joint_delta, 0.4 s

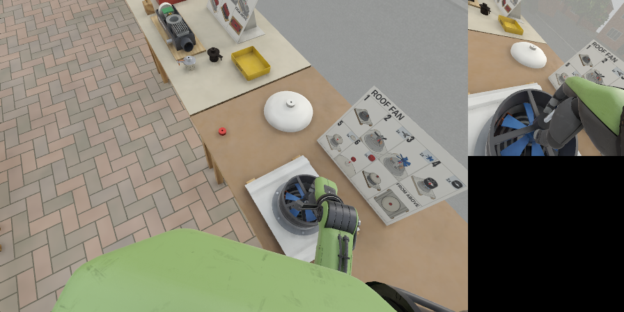R joints -18 2 116 -60 12, 386 -162 160, 2 9 -100, 99 -15 1, 19, tips 17 23 124, 15 70 125, 6 45 70, -10 42 62. Torso joints 912. Base. Camera 111 17 868, 44 12 -89, 26 -96 0

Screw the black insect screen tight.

R500499500499499487t482509500i518491499m500500499r500500500 B500500500
